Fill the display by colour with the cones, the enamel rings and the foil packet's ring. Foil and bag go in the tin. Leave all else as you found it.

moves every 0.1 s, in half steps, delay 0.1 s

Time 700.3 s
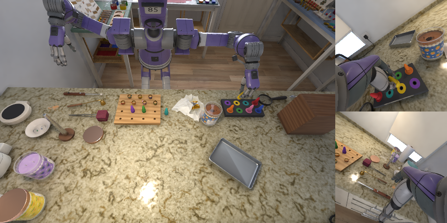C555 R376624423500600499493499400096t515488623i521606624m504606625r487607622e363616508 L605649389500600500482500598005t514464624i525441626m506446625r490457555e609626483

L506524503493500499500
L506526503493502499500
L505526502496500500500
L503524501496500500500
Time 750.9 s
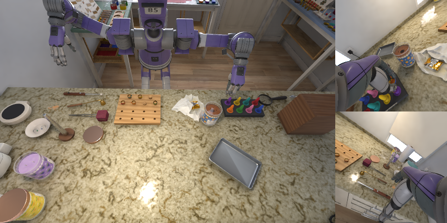C555 R376624423500600499493499400096t515488623i521606624m504606625r487607622e363616508 L589645390499600500505500600014t515468624i524440625m507438625r490458556e609627480

L625506467499468498500
L620506466499472498500e498510462
L607508463499474498500e494508455
L591508463499480498500
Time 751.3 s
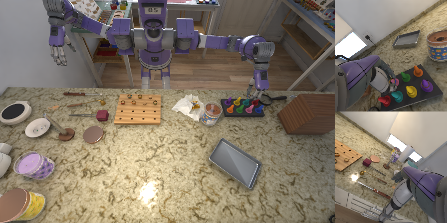C555 R376624423500600499493499400096t515488623i521606624m504606625r487607622e363616508 L616646383499600500482500598014t515468624i524440625m507438625r490458556e609629475

L570512465501486497500
L542516473501490497500
L522516482
L509510491499498498500
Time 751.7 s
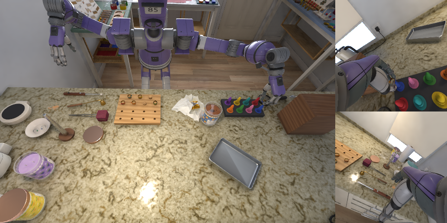C555 R376624423500600499493499400096t515488623i521606624m504606625r487607622e363616508 L632649377499600500470499595014t515468624i524440625m507438625r490458556e607630465

Lt502489497i498507498m500506497r500499499
L499500498499500498500
hold
L497504499
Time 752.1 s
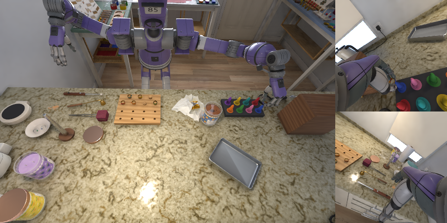C555 R376624423500600499493499400096t515488623i521606624m504606625r487607622e363616508 L633650376500600500469500595014t515468624i524440626m507439625r490457555e606631464

L497514499
L496526497
L499530498
L500532500
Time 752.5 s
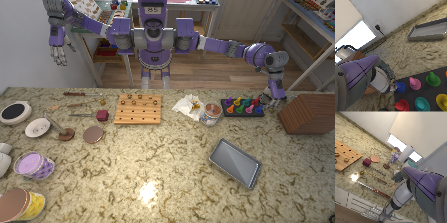C555 R376624423500600499493499400096t515488623i521606624m504606625r487607622e363616508 L633653375500600500469500595014t516468624i524440626m507439625r490457555e607631465

L502528499
L502522499
L500518500t500489497m499504498
L499514498
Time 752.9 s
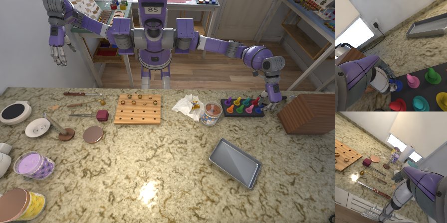C555 R376624423500600499493499400096t515488623i521606624m504606625r487607622e363616508 L633659375500600500469500595014t516468624i524440626m507439625r490457555e607632467

L499508498
hold
hold
hold
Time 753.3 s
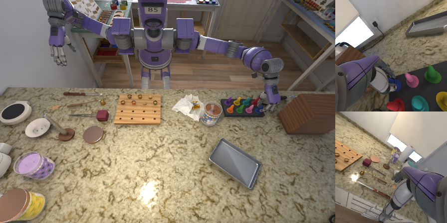C555 R376624423500600499493499400096t515488623i521606624m504606625r487607622e363616508 L633661375500600500469500595014t515468624i524440626m506439624r490457555e607633467

L500504500t500494499i499503499m500502499
L498508501t501500500i500501500m500501500
Lt500501500i500499500m500499500
L500496500t500501500i500498500m500498500
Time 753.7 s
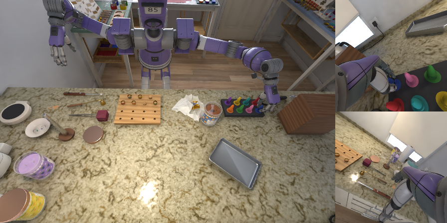C555 R376624423500600499493499400096t515488623i521606624m504606625r487607622e363616508 L633662375500600500469500595015t515469625i524439626m506439624r490457555e607633468

L500478500t500502500i500497500m500497500
L498458501t500502500i500497500m500497500
L489444506500504500500t500508500i500490500m500491501r500502504
L472440511500510500500t500509500i500489500m500490501r500503506
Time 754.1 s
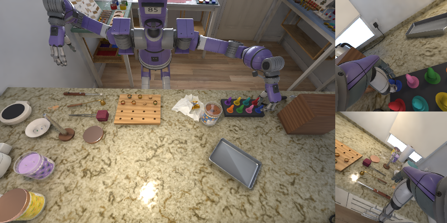C555 R376624423500600499493499400096t515488623i521606624m504606625r487607622e363616508 L633657375500600500469500595020t515471625i524436626m506436625r490457555e607632467

L437446522500518500500r500503507
L407460534500524500500r500501506
L388472537501532502500r500500505
L377478536501538502500
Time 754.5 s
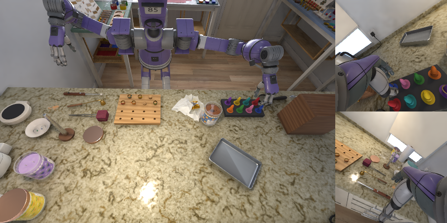C555 R376624423500600499493499400096t515488623i521606624m504606625r487607622e363616508 L621646379501600499480501598039t515480625i524426626m506426626r490460563e608630470

L371486535501544502500
L370492533501546502500
L364498530501548502500
L364502521501548502500m501500500e500504482
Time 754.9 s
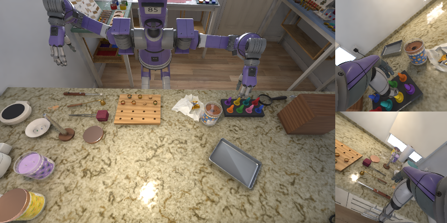C555 R376624423500600499493499400096t515488623i521606624m504606625r487607622e363616508 L594643387501600499511501599040t515480625i524425626m506426626r490460566e609628477

L364500513502550504500e495506457
L368496507502550504500e490510439
L368496503501550502500
L367498501500550500500
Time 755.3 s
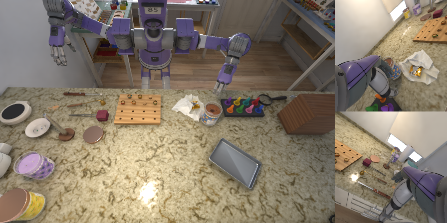C555 R376624423500600499493499400096t515488623i521606624m504606625r487607622e363616508 L566642391500600500544500590040t515480625i524425626m507426626r490460566e608629470

L370504499501548502500
L369508497501548502500
L368510495501548502500
L365510493500548500500
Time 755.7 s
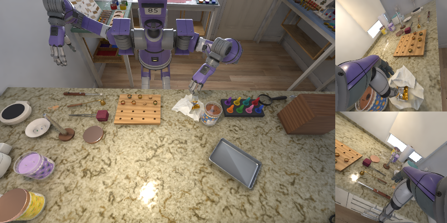C555 R376624423500600499493499400096t515488623i521606624m504606625r487607622e363616508 L538643391500600500573500568040t515480625i524425626m507426626r490460566e601633450

L364516491500546500500e429512404
L365522488501544502500e421512411
L376532484499538503500e418516423
L391542483498532501500
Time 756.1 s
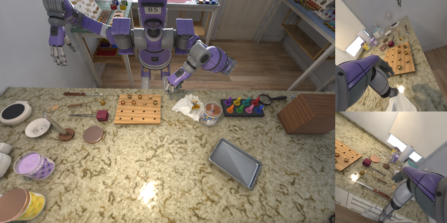C555 R376624423500600499493499400096t515488623i521606624m504606625r487607622e363616508 L509646389500600500592500539040t515480625i524425626m507426626r490460566e586636429

L415546484498524501500
L437546488501518502500
L465540494501510502500
L487530498498506501500
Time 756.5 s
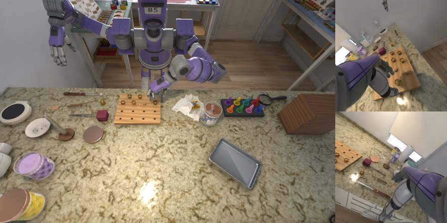C555 R376624423500600499493499400096t515488623i521606624m504606625r487607622e363616508 L490655386500600501598500521040t515480625i524425626m507426626r490460566e572641419

L499518498
hold
hold
hold
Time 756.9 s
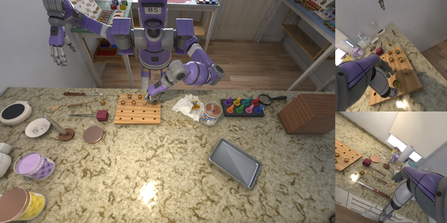C555 R376624423500600499493499400096t515488623i521606624m504606625r487607622e363616508 L488660385500600500598500518040t515480625i524425626m507426626r490460566e571643419

L500514500t500494500i500507500m500506500
L499528498t500488500i500513500m500512500
L499532498t500487500i500514500m500513500
L499524498t500488500i500507500m500512500
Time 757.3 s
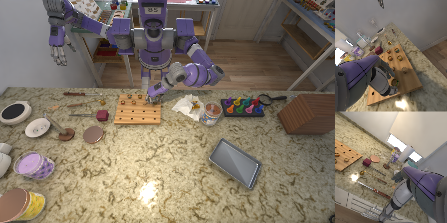C555 R376624423500600499493499400096t515488623i521606624m504606625r487607622e363616508 L488663385500600500598500518024t515473625i524434626m507434626r490460566e571645419

L500514500t500496499i500506499m500506499
Li499503499m499502499
Lt501492497i499505498m499503497r500500498
Lt502487496i499506498m499504497r500500497
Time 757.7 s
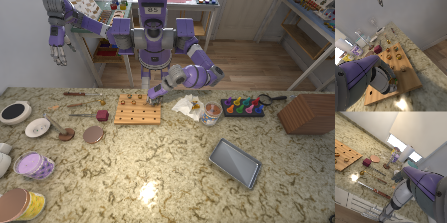C555 R376624423500600499493499400096t515488623i521606624m504606625r487607622e363616508 L488665385500600500598500518016t515470625i524439626m506439626r490460566e571647420

hold
Lt501489497r500500497
L499502498r500500497
Li498506498
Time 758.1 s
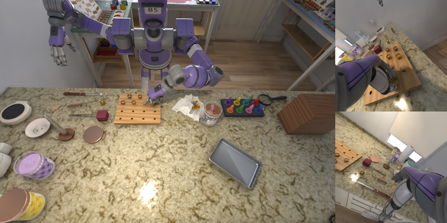C555 R376624423500600499493499400096t515488623i521606624m504606625r487607622e363616508 L488666385500600500598500518014t515468624i525439625m506439625r490460562e571647420

Lr500500497
hold
L500498500
L500484500r500499498
L504464503500496500500
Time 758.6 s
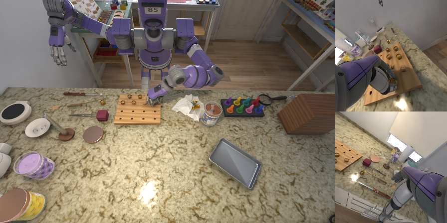C555 R376624423500600499493499400096t515488623i521606624m504606625r487607622e363616508 L488665385500600500598500518014t515468624i524439625m506439625r490460559e571647420

L520448508500490500500
L544442510500482500500r500499499
L577446513500472500500e564466539
L606454516500464500500
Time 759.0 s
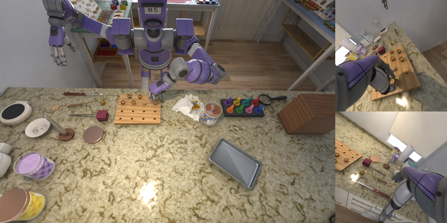C555 R376624423500600499493499400096t515488623i521606624m504606625r487607622e363616508 L492656386500600500597500525014t515468624i524439625m506439625r490458557e574642421

L615466516500460500500r500499499
L616474513502458499500
L617482510502456499500
L616486506500454500500
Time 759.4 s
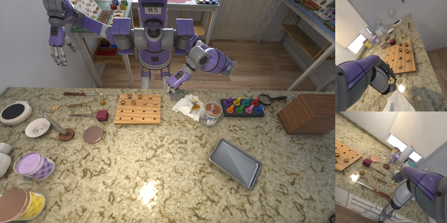C555 R376624423500600499493499400096t515488623i521606624m504606625r487607622e363616508 L515648389500600500586500552014t515468624i524439625m506439625r490457556e591637435

L617492499500454500500
L612496493502456499500
L608498490502454499500e532480573
L604498490500456500500
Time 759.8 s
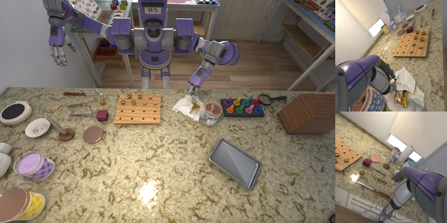C555 R376624423500600499493499400096t515488623i521606624m504606625r487607622e363616508 L540646389500600500564500577014t515468624i524439625m506439625r490457556e602634453

L605500489499456498500
L607502488500454500500
L611500486500454500500
L611502484501456497500t500490497m501504499
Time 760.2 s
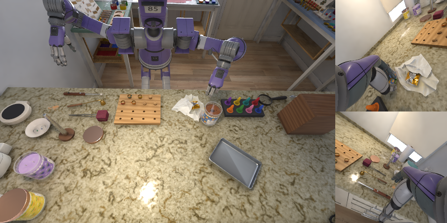C555 R376624423500600499493499400096t515488623i521606624m504606625r487607622e363615509 L562646387499600500535501594014t515468624i524439625m506439625r490457556e607631466

L617504476501456497500
L616506470499456498500
L604508470499462498500
L589508471499470498500
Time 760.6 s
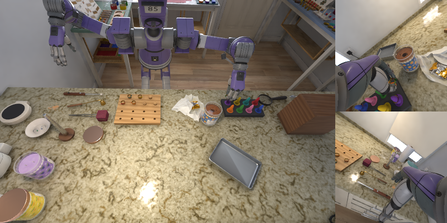C555 R376624423500600499493499400096t515488623i521606624m504606625r487607622e363615509 L587647382499600500503500600014t514468624i524439625m507438625r490457556e608629471

L574510472500476500500
L558512476500482500500
L536514483499488498500
L519514490
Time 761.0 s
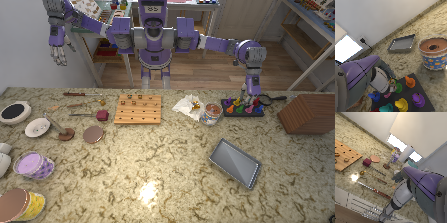C555 R376624423500600499493499400096t515488623i521606624m504606625r487607622e363615509 L603649377499600500484500599014t514468624i524439625m507438625r490457556e607631468

hold
L501502497
hold
hold
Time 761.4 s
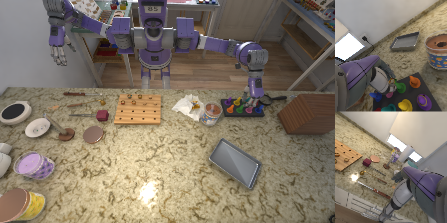C555 R376624423500600499493499400096t515488623i521606624m504606625r487607622e363615509 L606650375500600500482500598014t514468624i524439625m507438625r490457556e607631468

L500514500
L500528500
L500534500
L500530500
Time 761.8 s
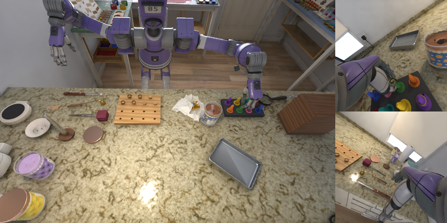C555 R376624423500600499493499400096t515488623i521606624m504606625r487607622e363615509 L606654375500600499482501598014t514468624i524439625m507438625r490457556e608632469

L500526500500498500500
L500522500
L500518500
L500514500
